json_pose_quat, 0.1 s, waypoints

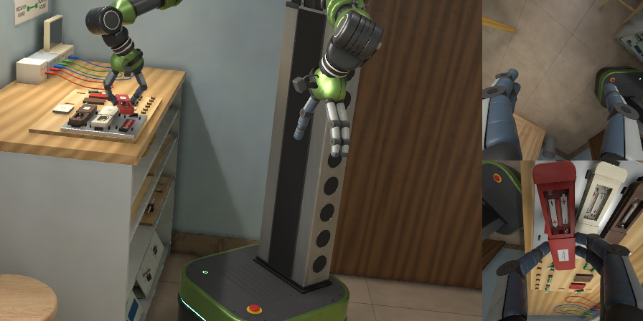R 485 -143 884, -4 -16 -99, 93 -37 2, 33, tips 0 -25 145, 12 24 146, -12 24 146. L 440 592 985, 10 7 -99, -16 -98 -9, 126, tips 0 75 145, 12 -74 147, -12 -74 147. Base. Camera 1445 1580 1413, -60 -73 -33, -79 60 10
{"right": {"position": [0.485, -0.143, 0.884], "rotation": [0.056, 0.824, 0.560, -0.062], "gripper": 0.033, "thumb": [0.000, -0.025, 0.145], "index": [0.012, 0.024, 0.146], "middle": [-0.012, 0.024, 0.146]}, "left": {"position": [0.440, 0.592, 0.985], "rotation": [0.039, -0.995, 0.082, -0.047], "gripper": 0.126, "thumb": [0.000, 0.075, 0.145], "index": [0.012, -0.074, 0.147], "middle": [-0.012, -0.074, 0.147]}, "base": [0.000, 0.000, 0.000]}

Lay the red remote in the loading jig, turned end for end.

{"right": {"position": [0.470, -0.130, 0.864], "rotation": [0.045, 0.901, 0.426, -0.069], "gripper": 0.019, "thumb": [0.000, -0.010, 0.140], "index": [0.012, 0.011, 0.141], "middle": [-0.012, 0.011, 0.142]}, "left": {"position": [0.439, 0.591, 0.986], "rotation": [0.040, -0.995, 0.082, -0.047]}}
